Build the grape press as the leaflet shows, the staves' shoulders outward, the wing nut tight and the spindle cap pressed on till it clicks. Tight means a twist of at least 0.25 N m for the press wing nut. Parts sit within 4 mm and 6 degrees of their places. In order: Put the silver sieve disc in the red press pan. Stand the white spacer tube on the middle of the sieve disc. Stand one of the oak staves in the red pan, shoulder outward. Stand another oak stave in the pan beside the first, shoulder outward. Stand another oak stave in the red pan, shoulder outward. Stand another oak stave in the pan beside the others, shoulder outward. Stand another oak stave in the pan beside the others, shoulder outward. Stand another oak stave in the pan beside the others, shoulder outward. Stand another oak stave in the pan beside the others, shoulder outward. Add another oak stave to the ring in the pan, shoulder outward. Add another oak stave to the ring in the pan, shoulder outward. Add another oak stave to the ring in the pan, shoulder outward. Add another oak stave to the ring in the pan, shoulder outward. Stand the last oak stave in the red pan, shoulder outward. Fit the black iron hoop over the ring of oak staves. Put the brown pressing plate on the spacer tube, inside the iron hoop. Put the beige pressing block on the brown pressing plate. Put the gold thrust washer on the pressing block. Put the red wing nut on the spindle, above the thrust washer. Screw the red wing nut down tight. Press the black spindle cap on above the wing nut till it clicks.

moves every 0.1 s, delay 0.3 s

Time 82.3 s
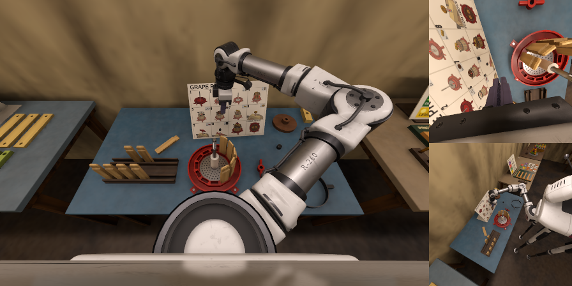C555 R503615374499600500509501400018e564553307 E500554

R433529490500480500500
R434531491500479500500e460520533
R435531494500479500500e455522532
R436531499500480500500
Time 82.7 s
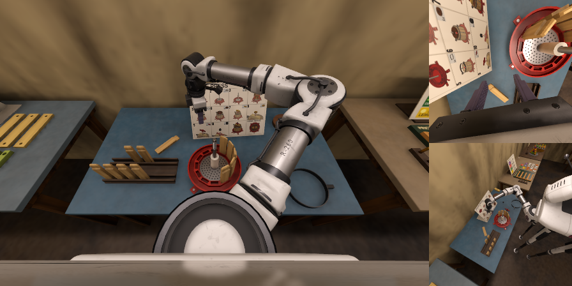C555 R475624370500600500534500406056e551556321 E500554

R442531510501482500500
R449534520501483501500
R464545524500484501500
R477555521500486500500
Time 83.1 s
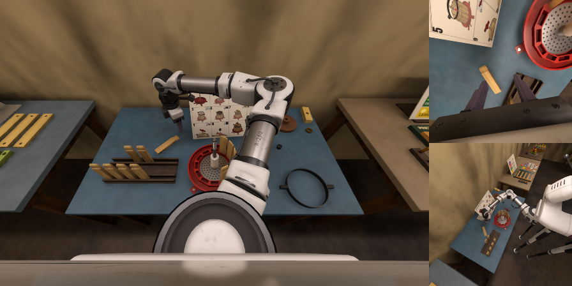C555 R450637370500600500559500419056e531565333 E500554

R489555515501491500500
R495544509
R500526504
R500510502
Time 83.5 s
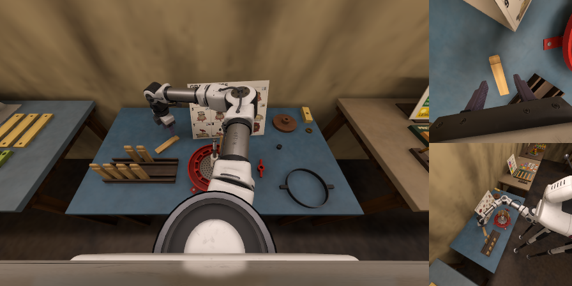C555 R439656377501600499573499432056e517577338 E500554

hold
hold
hold
R500509501500500501500
